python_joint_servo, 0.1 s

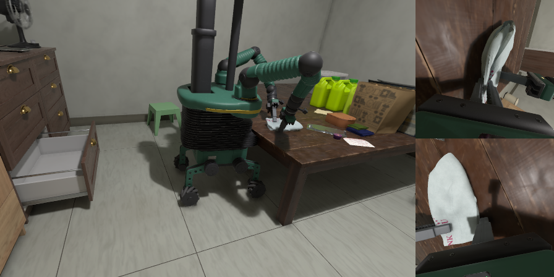R joints 70 68 62 138 -83 34 61, 347 -157 468, 5 37 -93, -11 -92 -38, 0. L joints 33 67 45 118 14 24 -33, 364 -40 484, -20 -74 -64, -16 -62 77, 13. Torso joints 289. Base. Camera -423 -1230 952, 24 87 -42, 97 -24 7
right.servo_j([1.227, 1.181, 1.079, 2.407, -1.442, 0.600, 1.073])
right.gripper.move(0.000)
left.servo_j([0.579, 1.176, 0.786, 2.052, 0.244, 0.421, -0.572])
left.gripper.move(0.013)
torso.move(0.289)
base.move(0.000, 0.000, 0.000)

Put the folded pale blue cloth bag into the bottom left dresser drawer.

left.servo_j([0.572, 1.178, 0.779, 2.042, 0.239, 0.427, -0.572])
left.gripper.move(0.000)
